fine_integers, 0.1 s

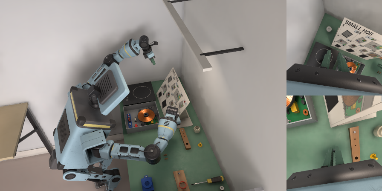R 592 -207 95, 3 9 -100, 99 -17 1, 8. L 662 270 353, 29 -1 -96, 0 -100 1, 22. Base. Camera 122 -1174 1454, 21 70 -68, 93 -35 -8
59246,-20702,9469,-23569,-19932,-1301,808,66241,26970,35287,30937,29,4659,2205,0,0,0

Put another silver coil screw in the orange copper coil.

54864,-17773,10005,-22432,-20990,-1201,581,66268,27004,35253,30940,34,4654,2205,5,3,0
